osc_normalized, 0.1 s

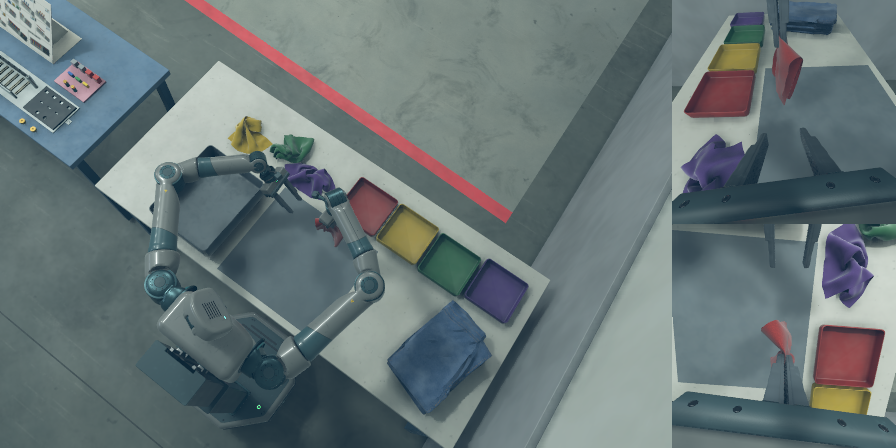R 675 -61 1016, 0 0 -100, 100 -7 0, 3. L 671 134 948, 1 -66 -75, -99 -10 7, 59. Base. Camera 52 -410 2976, 30 16 -94, 59 -81 5

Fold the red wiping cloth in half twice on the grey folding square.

[0.000, 0.000, 0.000, 0.000, 0.000, 0.000, 0.94, 0.005, -0.044, 0.004, -0.097, -0.023, -0.009, 0.02, 0.000, 0.000, 0.000]
